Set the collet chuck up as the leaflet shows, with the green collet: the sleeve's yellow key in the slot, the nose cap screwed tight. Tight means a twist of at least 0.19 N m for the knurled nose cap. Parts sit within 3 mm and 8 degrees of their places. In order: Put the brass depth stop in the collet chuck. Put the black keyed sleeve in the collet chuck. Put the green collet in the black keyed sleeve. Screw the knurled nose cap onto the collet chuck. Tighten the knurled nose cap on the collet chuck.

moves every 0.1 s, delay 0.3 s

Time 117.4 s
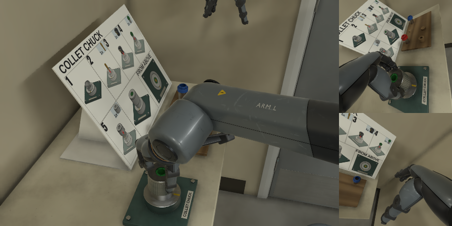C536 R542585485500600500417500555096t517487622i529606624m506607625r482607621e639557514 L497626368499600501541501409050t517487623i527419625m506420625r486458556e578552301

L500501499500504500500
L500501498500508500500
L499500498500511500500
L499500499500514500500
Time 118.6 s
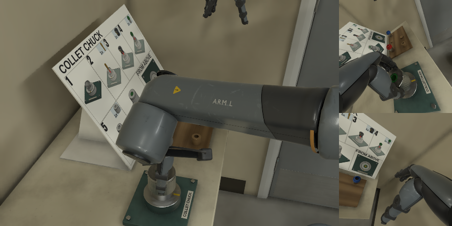C536 R542585485500600500417500555096t517487622i529606624m506607625r482607621e639557514 L497626367500600501495501400050t517487623i527419625m506420625r486458556e568549309

L499500499500516500500
L499500499500516499500
L499500499500513500500
L499500499500509500500
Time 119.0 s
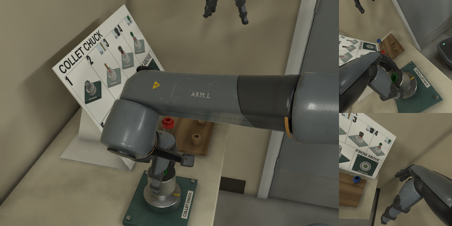C536 R542585485500600500417500555096t517487622i529606624m506607625r482607621e639557514 L497626367499600500471500404050t516487623i527419625m506420625r486458556e563548315

L499500499500505500500
hold
hold
L500500499499503500500
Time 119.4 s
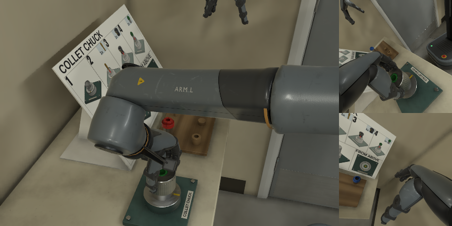C536 R542585485500600500417500555096t517487622i529606624m506607625r482607621e639557514 L497626367500600501453501412050t517486623i527419625m506420625r486458556e559548319

L500501499499507500500
L499500499500512500500
L499500499500516500500
L499500499500517500500
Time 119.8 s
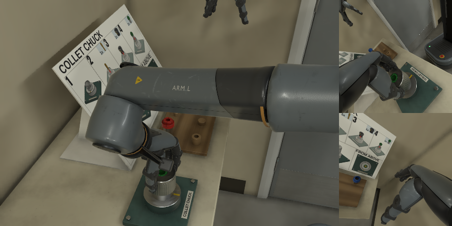C536 R542585485500600500417500555096t517487622i529606624m506607625r482607621e639557514 L497626367500600501450501414050t517487623i527419625m506420625r486458556e558549320

L499500500500517500500
L499500500500518500500e492500515
L500500500500518500500
L500500500499517500500
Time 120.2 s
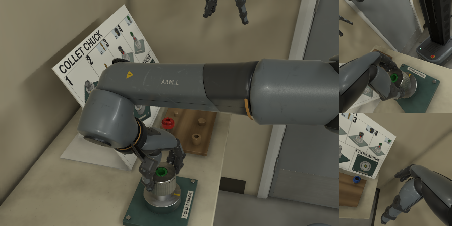C536 R542585485500600500417500555096t517487622i529606624m506607625r482607621e639557514 L497626367500600501432501426050t516486623i527419625m506420625r486458556e555550325

L500500500499517500500
L499500499500518500500
L499500499500517500500
L499500500500513500500
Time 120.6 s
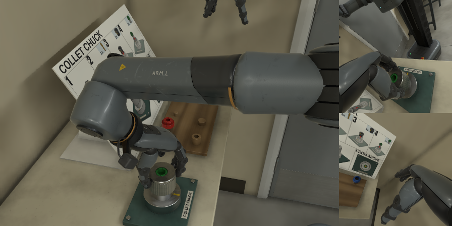C536 R542585485500600500417500555096t517487622i529606624m506607625r482607621e639557514 L497626367500600501415501447050t516487623i527419625m506420625r486458556e551550331

L499501500500510500500e497498509
hold
L499500500
hold
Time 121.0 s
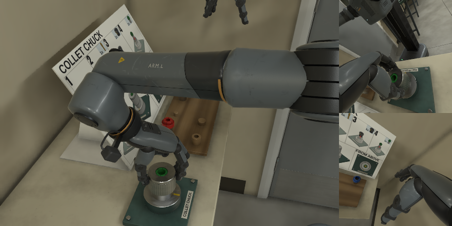C536 R542585485500600500417500555096t517487622i529606624m506607625r482607621e639557514 L497626367501600501405501469050t516486623i527419625m506420625r486458556e549551335

hold
L499500500500504500500
L499500500500508500500
L500500500500512501500
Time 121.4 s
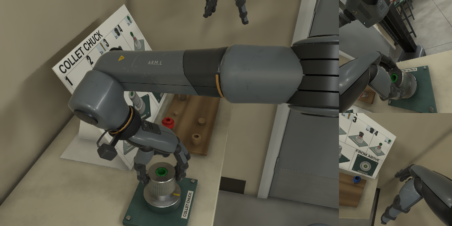C536 R542585485500600500417500555096t517487622i529606624m506607625r482607621e639557514 L497626367501600501404501474050t516486623i527419625m506420625r486458556e549551336

L500500500500515501500
L499500500500517500500
L499500500500518500500
L499500500500518500500
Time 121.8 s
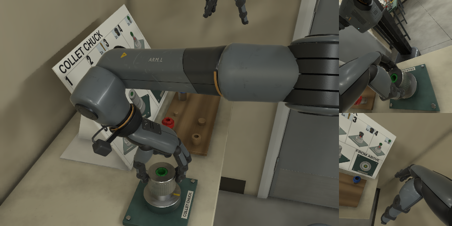C536 R542585485500600500417500555096t517487622i529606624m506607625r482607621e639557514 L497626367500600501401500488050t516487623i527419625m506420625r486458556e548551337

L499500500500517500500
L500500500499517500500e499497505
L500501501499517500500
L500501501500517500500
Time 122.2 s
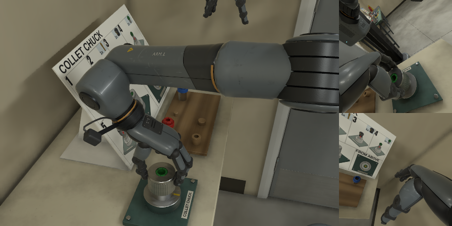C536 R542585485500600500417500555096t517487622i529606624m506607625r482607621e639557514 L497626367501600501401501515050t516486623i527419625m506420625r486458556e547551339

L500501500500517500500
L499501500500514500500
L499500501500510500500
hold
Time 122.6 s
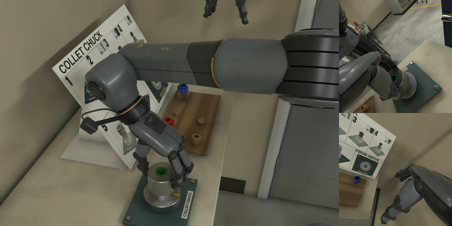C536 R542585485500600500417500555096t517487622i529606624m506607625r482607621e639557514 L497626367501600500408501540050t516487623i527419625m506420625r486458556e547551341

hold
L499501500500500500500
hold
Lt502485499i500508500m500510498
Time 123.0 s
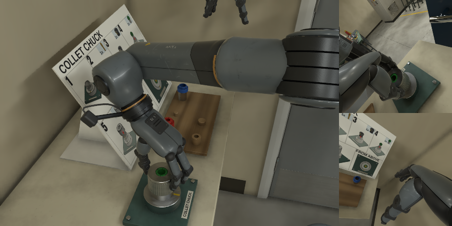C536 R542585485500600500417500555096t517487622i529606624m506607625r482607621e639557514 L496626367501600500414501551050t516487623i527419625m506420625r486458556e547550341

Lt501495500i500503500m500503500
Lt500501500i500499500m500499500
Lt500501500i500499500m500499500
Lt500502500i500498500m500499500
Lt500502500i500498500m500498500
L500500500t500506500i500495500m500495500r500501502
Lt500509500i501492500m500490500r500501505
Li501494500m500493500r500501505
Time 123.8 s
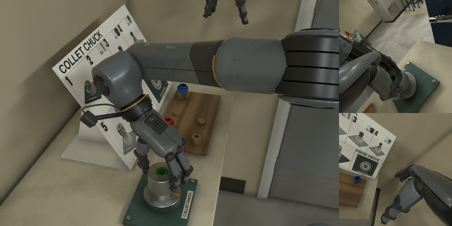C536 R542585485500600500417500555096t517487622i529606624m506607625r482607621e639557514 L496626367501600500414501551055t516489624i527417625m506417625r486458556e547551341

Lr500501506
Lr500501505
Lr500501504
L501499500r500500503
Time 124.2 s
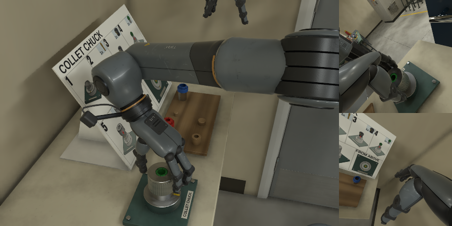C536 R542585485500600500417500555096t517487622i529606624m506607625r482607621e639557514 L496626367501600500414501551071t516497624i528409625m506409625r487459561e547551341

hold
L501500500
L501500500500496500500
L500500500500491500500e501499501
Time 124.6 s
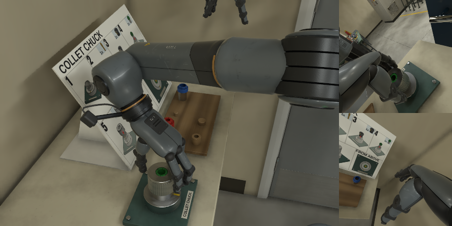C536 R542585485500600500417500555096t517487622i529606624m506607625r482607621e639557514 L496626367501600500414501551073t516498624i528409625m506408625r487460566e547550341

L500500499500485500500
L500499500500480500500
L500500500500475500500
L500500500500472500500e502501496
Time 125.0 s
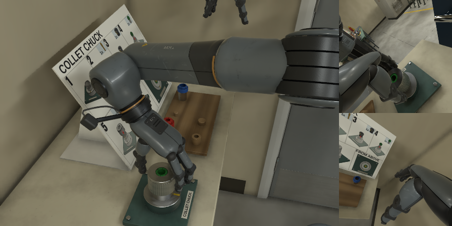C536 R542585485500600500417500555096t517487622i529606624m506607625r482607621e639557514 L497626367501600500409501542073t516498624i528409625m506408625r487460567e547550341

L500500500500471500500
L501500500501470500500
L501500499501470500500e506497487
L500499500500470500500
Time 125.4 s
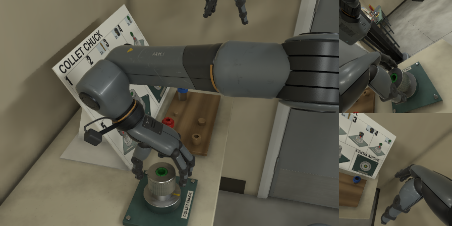C536 R542585485500600500417500555096t517487622i529606624m506607625r482607621e639557514 L497626367501600500400501505073t516498624i528409625m506408625r487460567e547551340

L500499500500470500500
L501500500500471500500
L500499499500470500500
L500499499501470500500e514494479
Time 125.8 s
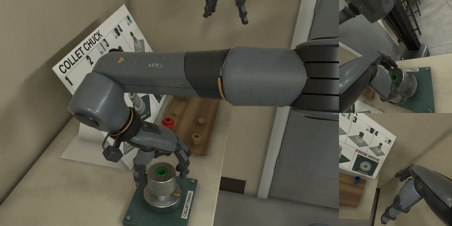C536 R542585485500600500417500555096t517487622i529606624m506607625r482607621e639557514 L497626368501600500409500459073t516498624i528409625m506408625r487460567e549551335

L500499499501471501500
L500499500500471501500
L501499500500470500500
L501500499501470500500
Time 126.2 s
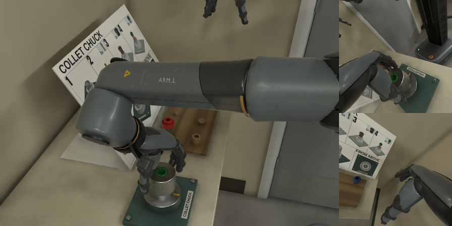C536 R542585485500600500417500555096t517487622i529606624m506607625r482607621e639557514 L497626367500600500436500423073t516498624i528409625m506408625r487460567e554549326

L501500500501470500500
L501500500500470500500
L501499500500471500500
L501500500500470501500
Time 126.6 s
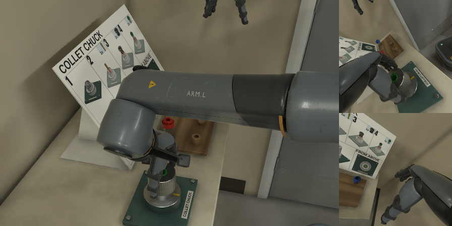C536 R542585485500600500417500555096t517487622i529606624m506607625r482607621e639557514 L497626367500600500477500403073t516498624i528409625m506408625r487460567e563548315

L500500500500470501500
L500500500500470500500
L500500500500470500500
L501500500500470500500e518507488
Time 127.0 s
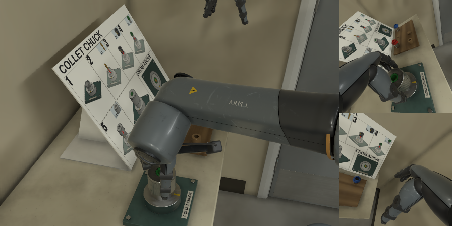C536 R542585485500600500417500555096t517487622i529606624m506607625r482607621e639557514 L497626368500600500523500403073t516498624i528409625m506408625r487460567e573550305

L501500500500470500500
L500500500500470501500
L500500500500470501500
L500500500501470501500
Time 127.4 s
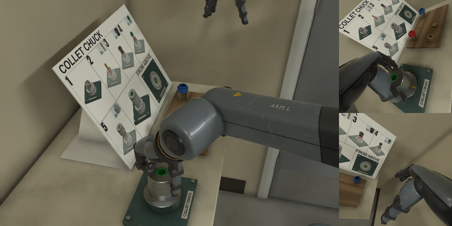C536 R542585485500600500417500555096t517487622i529606624m506607625r482607621e639557514 L497626367500600500564500423073t516498624i528409625m506408625r487460567e581552300

L500500500500470500500
L500500500500469500500
L499500501500470501500
L500500500500470500500
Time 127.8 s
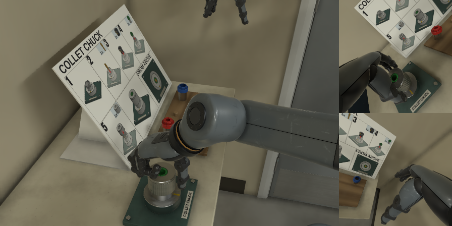C536 R542585485500600500417500555096t517487622i529606624m506607625r482607621e639557514 L497626367500600500591500458073t516498624i528409625m506408625r487460567e584553298

L500500500500470500500
L500500500500470500500
L500500501500470500500
L500500501500470500500
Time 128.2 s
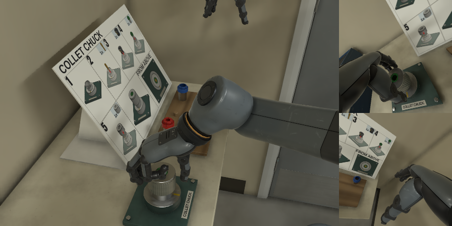C536 R542585485500600500417500555096t517487622i529606624m506607625r482607621e639557514 L497626367500600500600500503073t516498624i528409625m506408625r487460567e580552300

L500500501500474500500
L500500500499478499500
L500500501499483499500e486495514
L500500502500488500500
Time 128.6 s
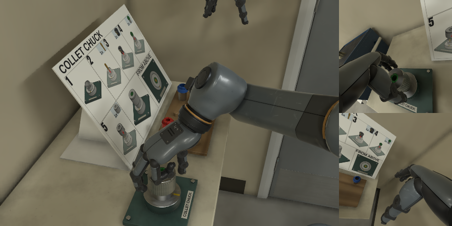C536 R542585485500600500417500555096t517487622i529606624m506607625r482607621e639557514 L497626368499600500588501547073t516498624i528409625m506408625r487460567e571551306

L500499501500494500500
hold
hold
hold
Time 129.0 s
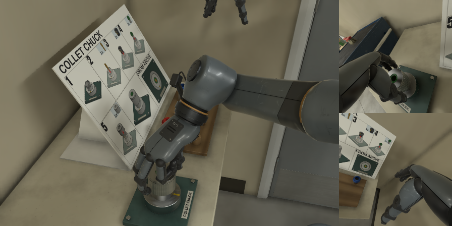C536 R542585485500600500417500555096t517487622i529606624m506607625r482607621e639557514 L496626368500600500575500566073t516498624i528409625m506408625r487460567e565550312

hold
L500501500
hold
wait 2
Lt501495500i500505500m500505500
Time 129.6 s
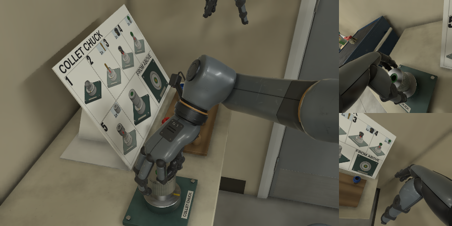C536 R542585485500600500417500555096t517487622i529606624m506607625r482607621e639557514 L497626368500600500575500566073t516498624i528409625m506408625r487460567e565550312

Lt501489500i499510500m500511500
Lt500489500i499511500m500512500
Lt500489500i499510500m500510500
Lt500497500i500501500m500502499r500500499
Lt501490499i500503499m500504498r500500497
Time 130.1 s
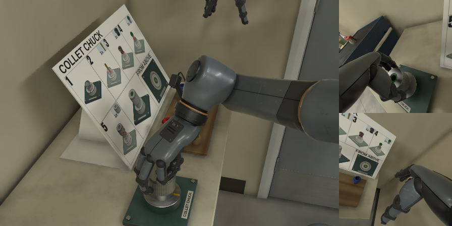C536 R542585485500600500417500555096t517487622i529606624m506607625r482607621e639557514 L497626368500600500575500566058t517491624i527416625m506416625r487460567e565550312

Lt501482498i500507499m500507498
Lt501482497i499508499m500508498r500500497
Lt501480497i499511499m500511498r500500497
Lm500512498r500500497
Lr500500497
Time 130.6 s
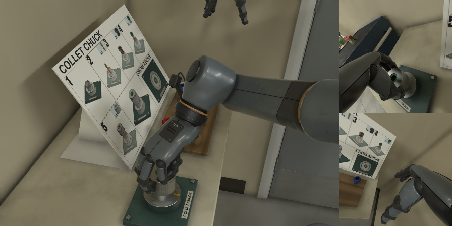C536 R542585485500600500417500555096t517487622i529606624m506607625r482607621e639557514 L497626368500600500575500566051t517487624i527419625m506419624r487459564e565550312

Lr500500497
hold
L500499500500501500500m500511498r500499498
L500499500500504500500
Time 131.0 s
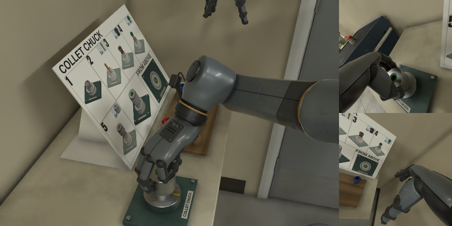C536 R542585485500600500417500555096t517487622i529606624m506607625r482607621e639557514 L497626368500600500575500566050t517487624i527420625m506420625r487459561e565550312

L501499501500508500500
L501499501500511500500r500499498
L501500500500512501500
L501500500500513501500
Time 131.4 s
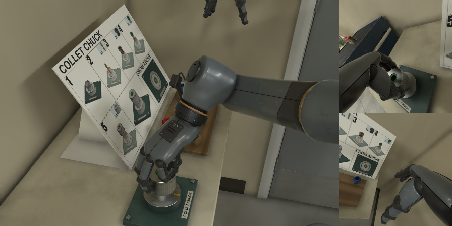C536 R542585485500600500417500555096t517487622i529606624m506607625r482607621e639557514 L496626368500600500577500564050t517487624i527420625m506420625r487459558e565550312

L501499500500513500500
L500499499500513500500
L500499499500513500500
L501499499500512500500
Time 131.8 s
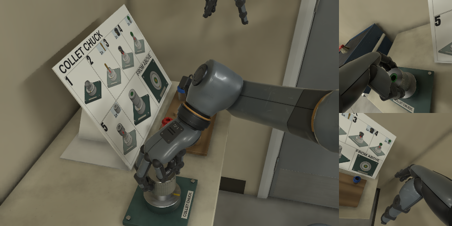C536 R542585485500600500417500555096t517487622i529606624m506607625r482607621e639557514 L497626368499600499587501549050t517487624i527420625m506420625r486458556e569551308

L500499499501511500500
L500499499501509500500
L500499500500505500500
L500499500500502500500
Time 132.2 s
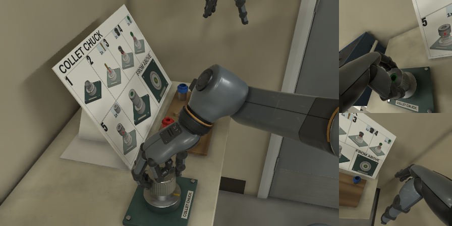C536 R542585485500600500417500555096t517487622i529606624m506607625r482607621e639557514 L497626368500600499595501532050t517487624i527420625m506420625r486458556e573551305

hold
hold
hold
hold
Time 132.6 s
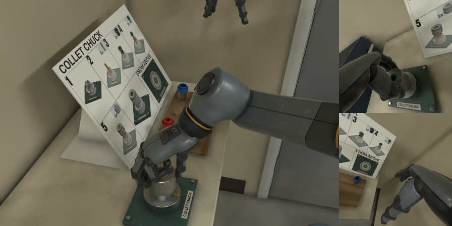C536 R542585485500600500417500555096t517487622i529606624m506607625r482607621e639557514 L497626368500600500597500523050t517487624i527420625m506420625r486458556e575552303

L500498499
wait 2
L500499499500503500500
L500499499500506500500
L501499499500509500500
L501500499500512501500
L501500499500513500500
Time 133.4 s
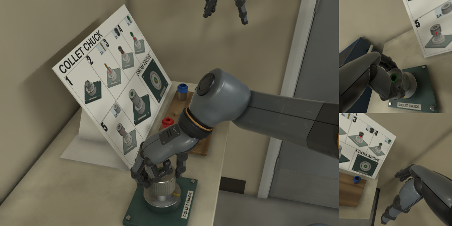C536 R542585485500600500417500555096t517487622i529606624m506607625r482607621e639557514 L497626368500600500598500520050t517487624i527420625m506420625r486458556e575552303

L501500500500513500500
L500500500500513500500
L500500499500513500500
L500500499500513500500
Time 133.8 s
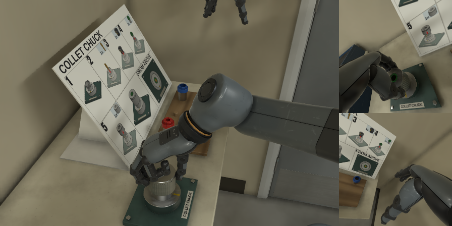C536 R542585485500600500417500555096t517487622i529606624m506607625r482607621e639557514 L497626368500600500600500503050t517487624i527420625m506420625r486458556e578552301

L500500499500512500500
L500500499500510500500
L500500499500507500500
L500500499500504500500t499479497r500499500
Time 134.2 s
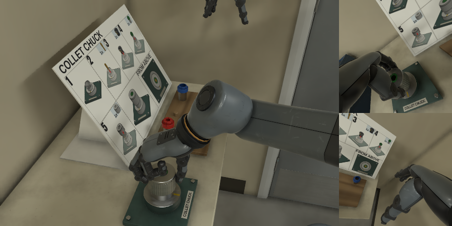C536 R542585485500600500417500555096t517487622i529606624m506607625r482607621e639557514 L497626368500600500599500483050t517487624i527420625m506420625r486458556e581552300

hold
hold
L501500499500503500500
L501500499500506500500
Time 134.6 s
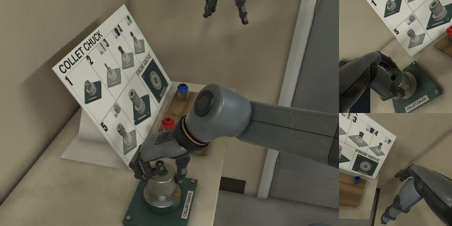C536 R542585485500600500417500555096t517487622i529606624m506607625r482607621e639557514 L497626368500600500597500474050t517487624i527420625m506420625r486457556e582552299

L500500499501509500500
L500500499500511500500
L501500499500512500500
L500501499500513500500
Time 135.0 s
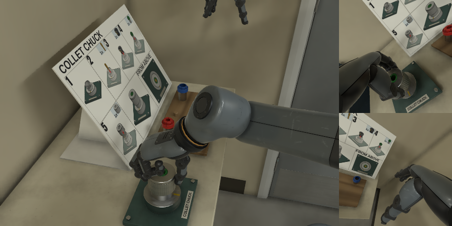C536 R542585485500600500417500555096t517487622i529606624m506607625r482607621e639557514 L497626368499600500595500468050t516487624i527420625m506420625r486457556e583552299

L500500499500513500500t502480497
L500500498500513500500
L500500498500513500500e500504499
L501500499500512500500
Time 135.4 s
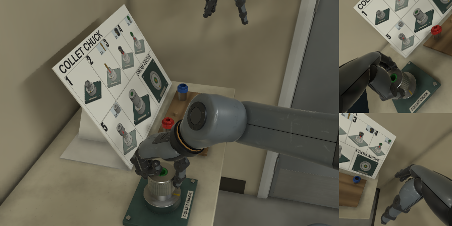C536 R542585485500600500417500555096t517487622i529606624m506607625r482607621e639557514 L497626368499600500587501451050t516487624i527420625m506420625r486457556e583552298

L501500499500510500500
L501499499500508500500
hold
hold
